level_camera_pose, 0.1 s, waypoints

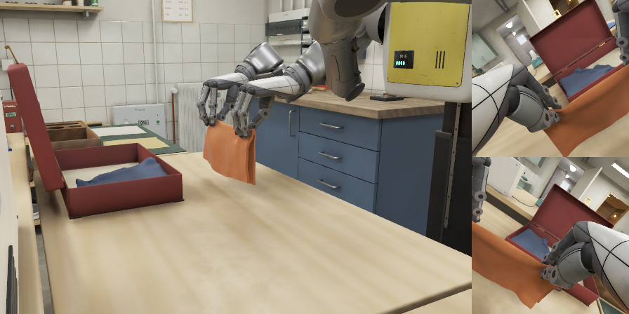R -59 162 1077, -28 92 -26, -80 -37 -47, 0, tips 17 41 134, 26 55 136, 5 59 135, -11 52 131. L 14 161 924, -38 92 -6, 86 38 35, 0, tips 17 -40 135, 27 -55 136, 4 -55 135, -11 -51 131. Base. Camera 311, 0 23 97, 100 1 0
R485541519472592474420463453000t500500500i500500500m500500500r500500500 L504540481462592494586538535000t500500500i500500500m500500500r500500500 B500500500

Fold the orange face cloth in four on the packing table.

R488541505466590472423456454000t505539480i493476488m501488494 L507540466462592494586538535000t505461479i491524487m501512494 B501500500
